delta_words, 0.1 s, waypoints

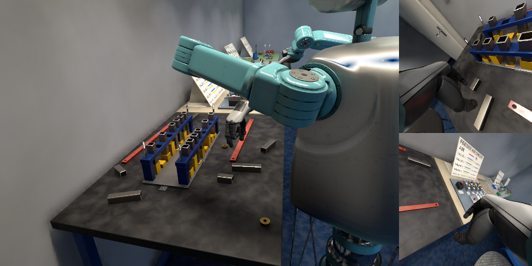R 367 280 1175, 0 100 0, -25 0 97, 28, tips 15 17 124, 15 76 125, 6 43 74. L 96 378 796, -1 100 0, 68 1 73, 28, tips 15 -17 124, 15 -76 125, 6 -44 74. Base. Camera 502, -3 39 92, 100 8 0

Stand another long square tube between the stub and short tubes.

R right 0 ccw 1 open 1t500499500i500501499m500500500 L right 45 down 24 near 7 ccw 17 close 1t500500500i500500500m500500500 B500501499
